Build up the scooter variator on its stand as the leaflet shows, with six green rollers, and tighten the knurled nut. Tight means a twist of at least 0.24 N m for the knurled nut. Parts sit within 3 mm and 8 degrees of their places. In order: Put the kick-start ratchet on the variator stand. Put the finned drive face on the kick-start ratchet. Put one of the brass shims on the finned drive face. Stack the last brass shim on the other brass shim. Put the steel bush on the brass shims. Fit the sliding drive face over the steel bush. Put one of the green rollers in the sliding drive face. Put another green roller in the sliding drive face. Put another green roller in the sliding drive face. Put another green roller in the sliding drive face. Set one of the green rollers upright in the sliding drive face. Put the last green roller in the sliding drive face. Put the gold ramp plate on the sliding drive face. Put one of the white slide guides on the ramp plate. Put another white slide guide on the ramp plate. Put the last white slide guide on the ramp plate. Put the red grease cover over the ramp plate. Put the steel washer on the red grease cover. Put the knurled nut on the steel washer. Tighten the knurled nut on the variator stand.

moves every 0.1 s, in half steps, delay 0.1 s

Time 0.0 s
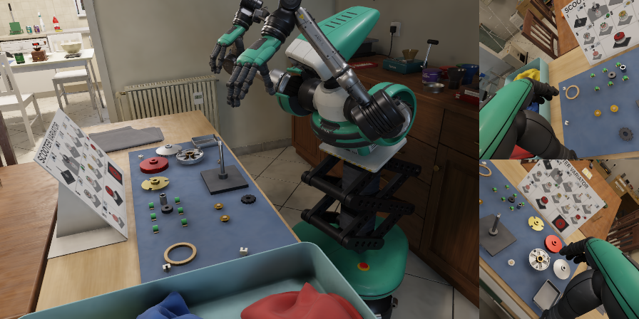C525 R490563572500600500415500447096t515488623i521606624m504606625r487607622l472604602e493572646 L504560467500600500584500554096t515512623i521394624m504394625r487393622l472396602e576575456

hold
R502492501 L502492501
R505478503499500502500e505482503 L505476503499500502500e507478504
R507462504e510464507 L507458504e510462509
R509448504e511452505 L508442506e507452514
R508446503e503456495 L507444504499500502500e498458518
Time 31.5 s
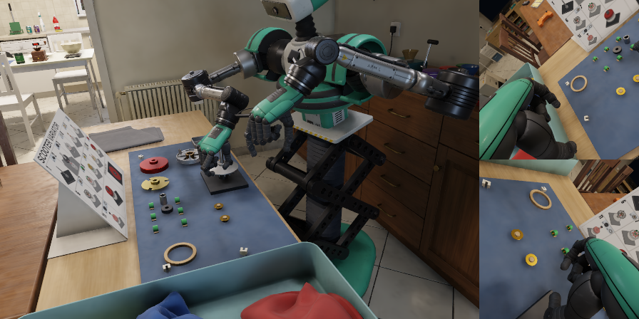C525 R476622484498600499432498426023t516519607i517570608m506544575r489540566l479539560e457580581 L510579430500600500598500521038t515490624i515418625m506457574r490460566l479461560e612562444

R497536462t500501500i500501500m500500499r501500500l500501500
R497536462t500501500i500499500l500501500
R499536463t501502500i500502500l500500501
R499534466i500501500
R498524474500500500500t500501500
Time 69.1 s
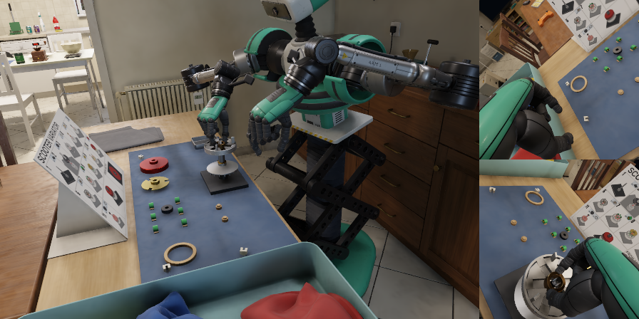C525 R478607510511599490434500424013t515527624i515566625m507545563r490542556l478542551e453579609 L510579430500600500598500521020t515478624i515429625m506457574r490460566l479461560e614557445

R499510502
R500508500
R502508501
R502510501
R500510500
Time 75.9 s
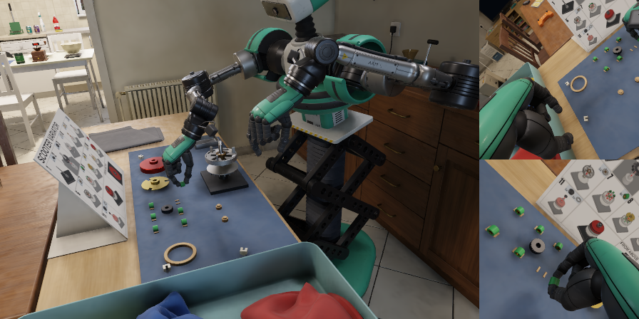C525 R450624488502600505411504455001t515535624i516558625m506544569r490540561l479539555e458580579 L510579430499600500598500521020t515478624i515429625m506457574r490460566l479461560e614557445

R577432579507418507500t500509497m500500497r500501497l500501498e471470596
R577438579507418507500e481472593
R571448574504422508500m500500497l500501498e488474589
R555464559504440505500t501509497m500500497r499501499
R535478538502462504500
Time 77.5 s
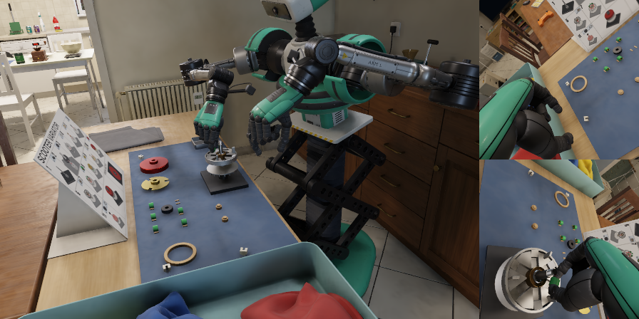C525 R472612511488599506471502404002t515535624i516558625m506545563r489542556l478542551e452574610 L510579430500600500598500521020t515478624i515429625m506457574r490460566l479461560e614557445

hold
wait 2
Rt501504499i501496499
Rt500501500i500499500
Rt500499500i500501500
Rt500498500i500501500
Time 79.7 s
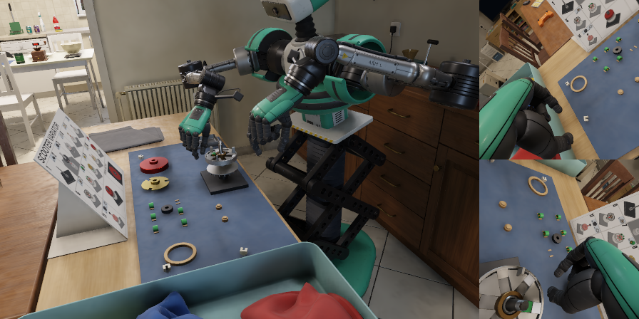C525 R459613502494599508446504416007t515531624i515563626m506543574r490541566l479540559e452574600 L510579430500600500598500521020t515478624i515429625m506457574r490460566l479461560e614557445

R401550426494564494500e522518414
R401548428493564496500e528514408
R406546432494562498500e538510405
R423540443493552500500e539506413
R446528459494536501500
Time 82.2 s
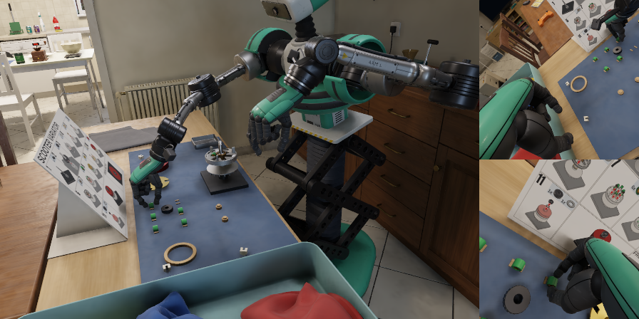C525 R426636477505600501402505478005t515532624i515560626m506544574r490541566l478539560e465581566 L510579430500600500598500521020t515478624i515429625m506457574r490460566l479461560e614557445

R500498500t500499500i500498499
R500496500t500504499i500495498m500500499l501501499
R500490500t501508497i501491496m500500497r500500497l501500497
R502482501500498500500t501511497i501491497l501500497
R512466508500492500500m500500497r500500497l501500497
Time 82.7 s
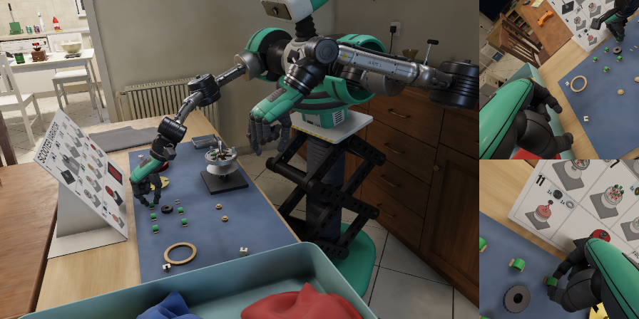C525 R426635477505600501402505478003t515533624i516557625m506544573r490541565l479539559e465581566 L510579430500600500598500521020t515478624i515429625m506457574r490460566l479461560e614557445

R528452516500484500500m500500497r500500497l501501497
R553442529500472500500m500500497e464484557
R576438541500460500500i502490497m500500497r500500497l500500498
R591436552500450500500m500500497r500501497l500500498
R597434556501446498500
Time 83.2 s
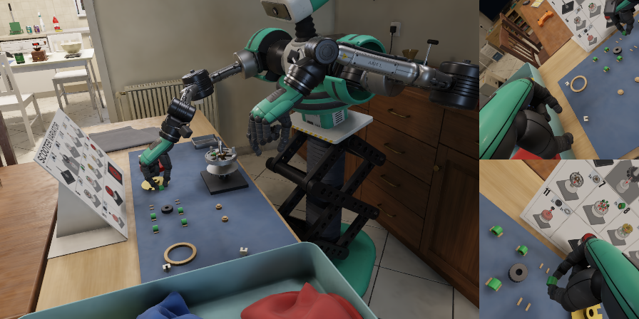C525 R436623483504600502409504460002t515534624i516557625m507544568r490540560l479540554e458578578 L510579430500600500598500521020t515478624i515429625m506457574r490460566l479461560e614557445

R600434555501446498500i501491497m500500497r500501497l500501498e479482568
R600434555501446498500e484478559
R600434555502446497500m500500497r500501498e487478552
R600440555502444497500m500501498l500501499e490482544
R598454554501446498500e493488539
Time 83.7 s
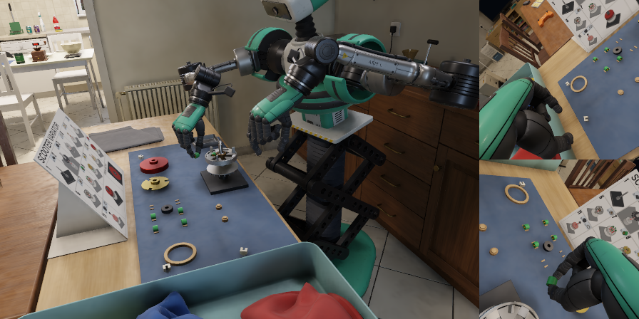C525 R462606497502600503438504422002t515534624i516557625m507544564r490542557l478541552e452574596 L510579430499600500598501521020t515478624i515429625m506457574r490460566l479461560e614557445

R592472550501450498500e496494534
R569504537501462498500
R546530524502476497500
R521538512502488497500
R507530504
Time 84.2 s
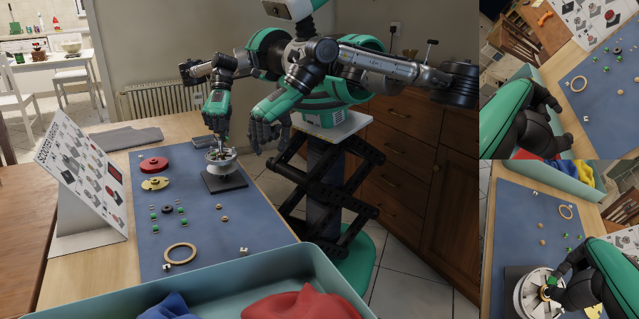C525 R482603508501600505471505404002t515534624i516557625m507545563r490542556l478541551e451574604 L510579430499600500598501521020t515478624i515429625m506457574r490460566l479461560e614557445

R502516501
hold
hold
hold
R498508499
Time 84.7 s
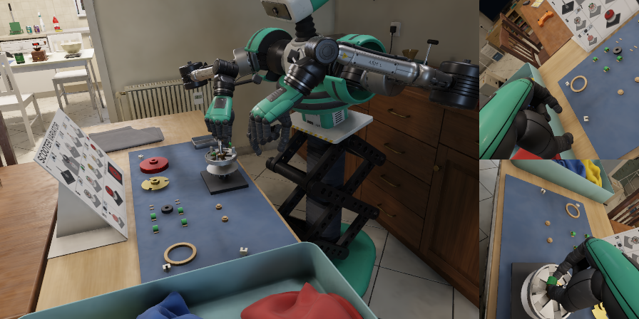C525 R483607509502600505473505404002t515534624i516557625m507545563r490542556l478541551e452576605 L510579430499600500598500521020t515478624i515429625m506457574r490460566l479461560e614557445

R498518499500502500500
R497526501
R497528501499502502500
R498524499
R500514500
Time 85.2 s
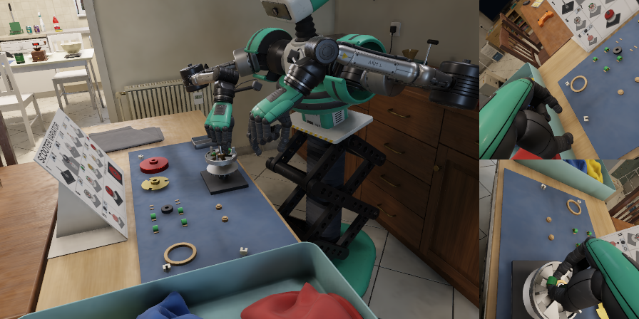C525 R483612509501600505472505404002t515534624i516557625m507545563r490542556l478541551e452578606 L510579430500600500598500521020t515478624i515429625m506457574r490460566l479461560e614557445

hold
hold
R502500501
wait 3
Rt501505499i501495499 L487512505t500496500i500505500
Rt500499500i500499500 L469528513501498498500
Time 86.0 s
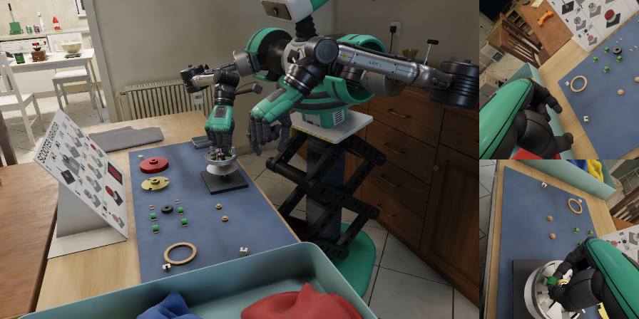C525 R483614509501600505472505404002t515534624i516557625m507545563r490542556l478541551e453579606 L510579430499600500598500521020t515478624i515429625m506457574r490460566l479461560e614557445

Ri500501500 L444550522499496497500t500496500i500505500
Rt500498500i500501500 L424568531499494497500t500501500i500501500e443480481
Rt500498500i500502500 L409582538501494498500t501496499i501505499m500500499r500500499l500500499e426474477
Rt500498500i499502500 L405586540501494498500t500499500i500501500m500499500r499500500e415476479
R500500500i499503500m500500501r500500501l500500501 L405588540498492499500i500502500e402484484
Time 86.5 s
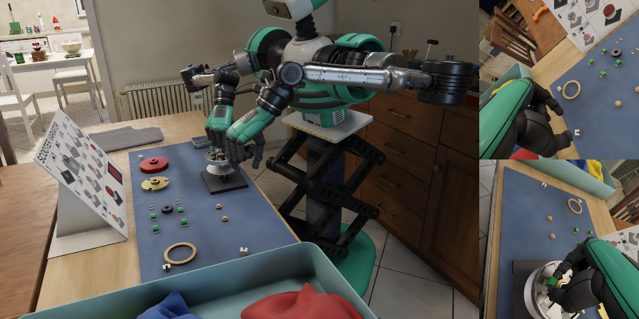C525 R483613509501600505472505404006t515531624i516559626m507545563r490542556l478541551e453578606 L494593436502600501597498525014t515474624i515434625m506457574r490460566l478461560e601553441

L404588539498492499500t500495499i500506499m500500499r500500499l501500499
L401586539500494500500t500501500i499500500m500500501r501500500l501500500
Rm500500502r500499502l500499501 L403586541500494500500t500496499i500504499m500500499
R502490501t500501500m500498504r500498503l501498503 L407582538500492500500t500501501i500496501m500500501r500500501l500500501
R499478502i500501499m500499503r500497503l500500503 L413576536500494500500e393518522
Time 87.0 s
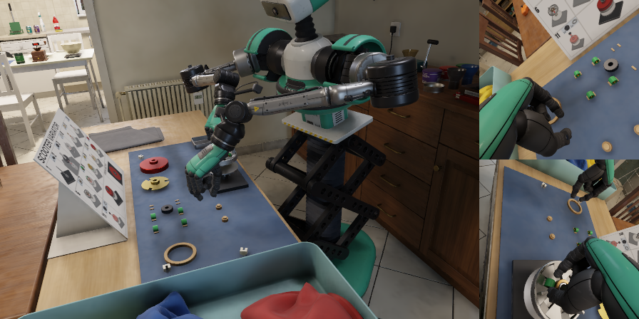C525 R483614508501600505472505404008t515530624i515562626m507545564r490542557l478541552e452579606 L469616447505600501595495530009t515471623i515437625m506456574r491460566l479461559e573551439

R492458509500502500500m500500502r500498503l500500503 L434558526500496500500
R482442519500504500500m500500502r500500502l500500503 L457538517499496502500
R460436541498508499500r500500502e496466548 L480518508
R438440564498510499500m500500502r500500502e503464582 L493504503
R419450585500514500500m499500502r500500502l501500501
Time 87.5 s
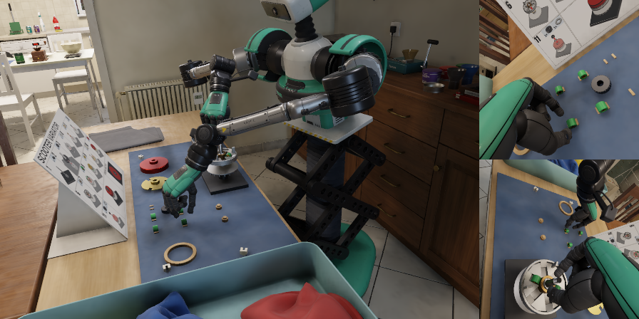C525 R478602513501600504469504405007t515531624i515563625m507544569r490539562l478540557e451574610 L453630453505600502594494534011t515471624i516435626m506456575r490460566l479461560e554556444

R410460594499516502500m499500502r500500502l501500501
R406466596499516502500m500500502l500500501
R404466597499516502500m500500502r500501502
R404466597500516500500m500500502l500499501
R405464598500516500500m500500502l501499501
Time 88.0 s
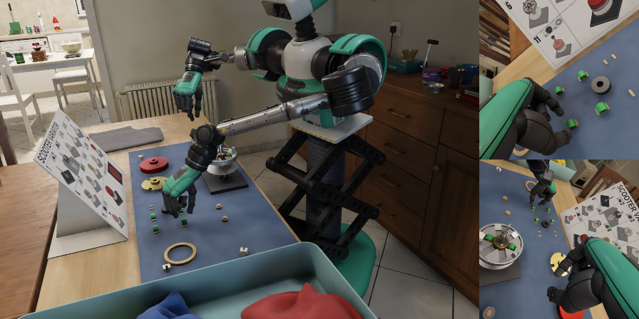C525 R455591537501600502456502410007t515531624i515563625m506543572r490539565l478540558e459567639 L453630453505600502594495534011t515471624i516435626m506456575r490460566l479461560e554555444

R405464598499516502500m500500502
R406466596499516502500
R409468593499516502500
R416470586499514502500
R436476566499510502500
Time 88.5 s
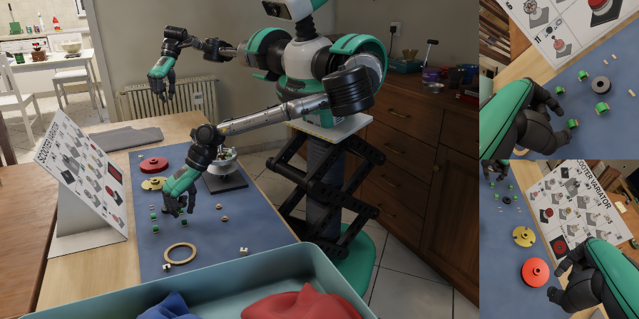C525 R430582562500600500443500418007t515531624i515563625m506543574r490540566l479539559e472561657 L453630453505600502594495534011t515471624i516435626m506456575r490460566l479461560e554555444

R459484542502508501500
R479492520
hold
R501500498500500500500
hold
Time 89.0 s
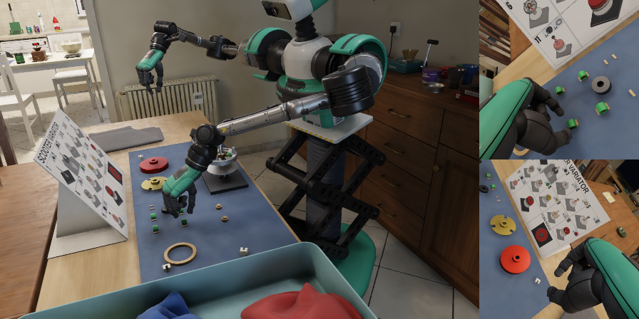C525 R420578573500600500439500421007t515531624i515563625m506543574r490540566l479539559e475559660 L453630453505600502594495534011t515471624i516435626m506456575r490460566l479461560e554555444

hold
L499506502500498500500
L497516501
L497524501500496500500
L497528501500496500500
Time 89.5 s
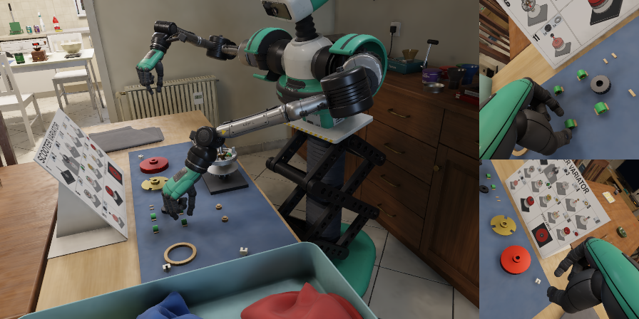C525 R420578572500600500439500421007t515531624i515563625m506543574r490540566l479539559e475559660 L453632453505600502593495535011t515471624i516435626m506456575r490460566l479461560e554556444

L497522501
L499512502
L500504500
hold
hold
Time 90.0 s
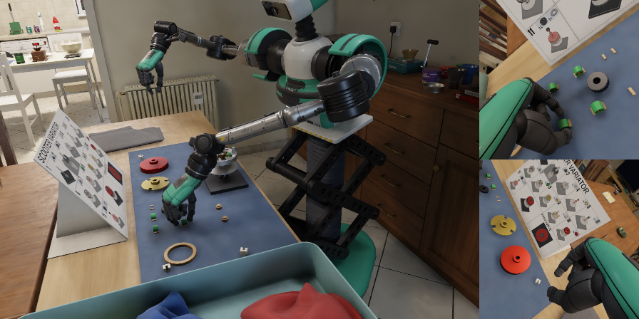C525 R420578572500600500439500421007t515531624i515563625m506543574r490540566l479539559e475559660 L452636453505600502593495537011t515471624i516435626m506456575r490460566l479461560e552558445

hold
L503500499t500495500i500505500
hold
Lt500495500i500506500
Lt500496500i501506500
L500498500t500496500
L500496500t500498499i500504499
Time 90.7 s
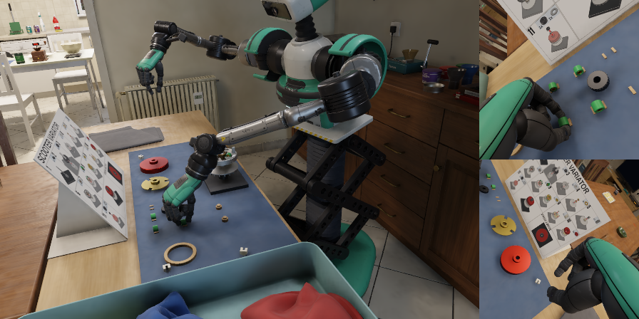C525 R420578572500600500439500421007t515531624i515563625m506543574r490540566l479539559e475559660 L453636453505600502593495537003t515466625i516440626m506456575r490460566l479461560e552559445

L500490500t501494498i501507497m500500498r500500498l500500499
L501482503t501490497i502511496m500500497r500500497l501500497
L506468516498508499500t501490497i502509497m500500497r500500497
L514456533498518499500t501489497i501510497m500500497r500500497l501499497
R502498501 L524448562496534499500m500500497r500500497l501500497e524470492
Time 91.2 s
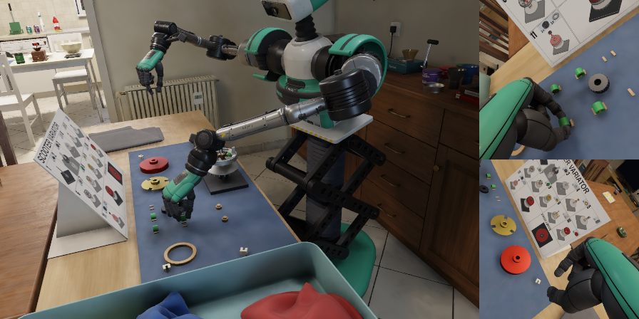C525 R420578572500600500439500421007t515531624i515563625m506543574r490540566l479539559e475559660 L453632454505600501594495535002t515466624i517442626m506456572r490460563l479461557e553557444

L533446587493550500500m500500497r500500497l500500498e523468494
L540446605493560500500m500500497r500500497l500500498e529470493
L546446611494564501500e525474495
L547448613494566501500m500500497r500499497l500499498
L547448613493564503500
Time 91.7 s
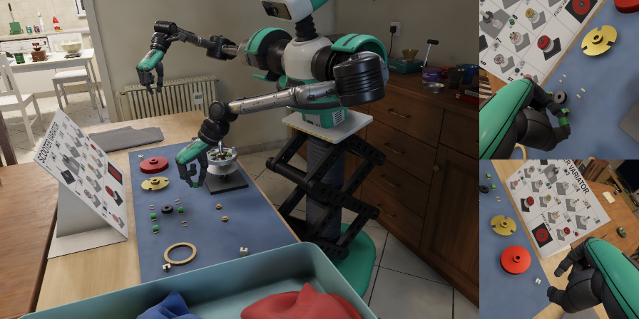C525 R420578573500600500439500421007t515531624i515563625m506543574r490540566l479539559e475559660 L462619476503600493600496491001t515465624i516442626m506456568r490460559l479461554e560550443

L546452611493562503500m500500497l500499498
L542458603495560504500m500500497r499499499e497480505
L531470579498546503500
L523484552499530502500
L512494525500516500500m500499499r500498499l500499499
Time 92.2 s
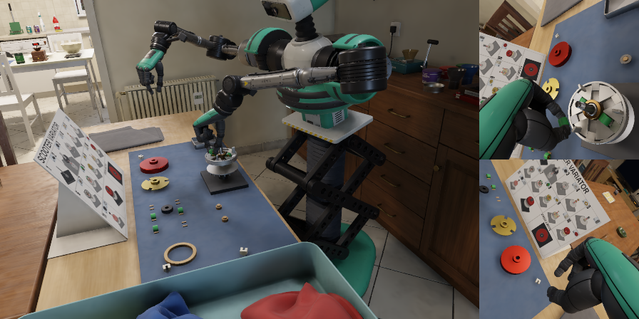C525 R420578573500600500439500421007t515531624i515563625m506543574r490540566l479539559e475559660 L473607503494599487582497442001t515465624i516442626m506456563r490459557l478459551e561545443

hold
L499498502
hold
hold
hold
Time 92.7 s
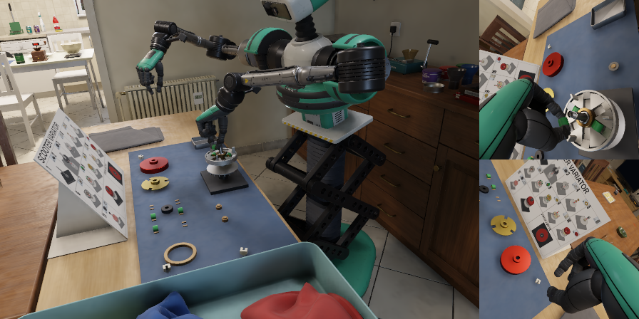C525 R420578572500600500439500421007t515531624i515563625m506543574r490540566l479539559e475559660 L474606506493599487577497437002t515465624i516442626m506455562r490457556l478458550e560545443

L500510500
L500520500
L500528500
L498530499
L500524500
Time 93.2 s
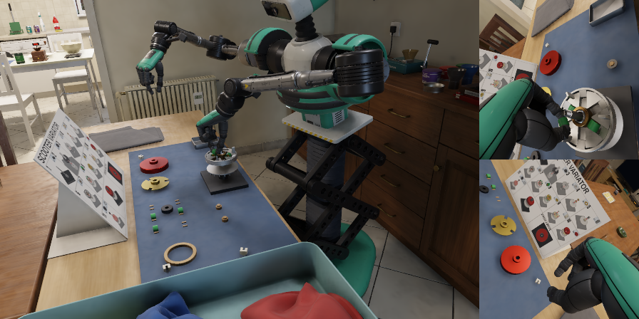C525 R420578572500600500439500421007t515531624i515563625m506543574r490540566l479539559e475559660 L474611506493599487577497437002t515465624i516442626m507455562r490457556l478458550e560546443

L500514500
hold
hold
hold
hold
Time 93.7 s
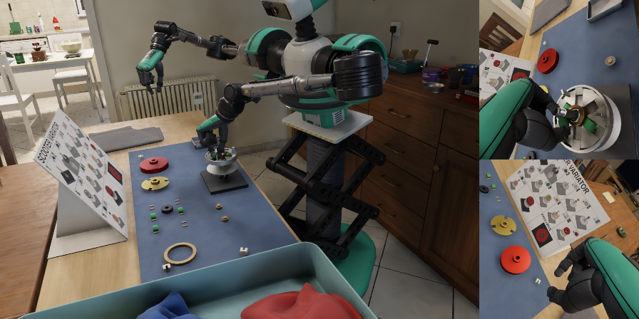C525 R420578572500600500439500421007t515531624i515563625m506543574r490540566l479539559e475559660 L474614506493599487577497437002t515465624i516442626m507455562r490457556l478458550e559548443

Lt501495498i501505498
Lt500499500i500501500
Lt500501500i500499500
Lt500502500i500498500
Lt500502500i500498500
Lt500503500i499497500
Li499497500
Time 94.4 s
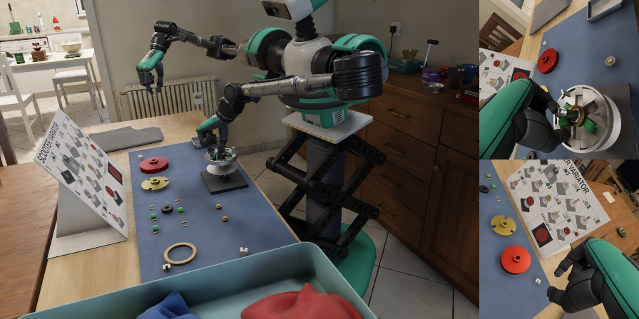C525 R420578572500600500439500421007t515531624i515563625m506543574r490540566l479539559e475559660 L474614506493599487577497437006t515468624i516440626m507455562r490457556l478458550e559548443

Lt500501500
hold
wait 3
L500496500
L500488500
L500472500
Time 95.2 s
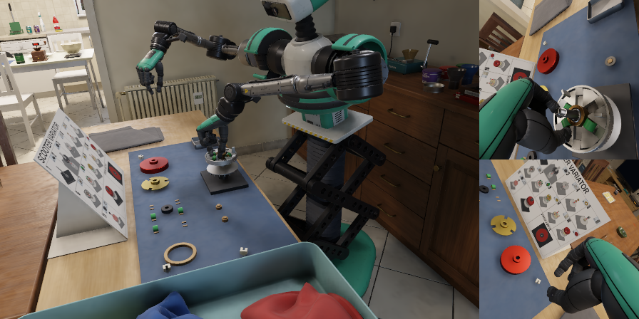C525 R420578572500600500439500421007t515531624i515563625m506543574r490540566l479539559e475559660 L474613506493599487577497437009t515470624i515437626m507455562r490457556l478458550e559548443

L499454497
L490454483501492498500m500500501e505478503
L474466463502482497500m500500502r500501502l500501501
L461494440502470497500m500501507r500502506l501502505
L447520418504460498500m500501504r500501504l500502504
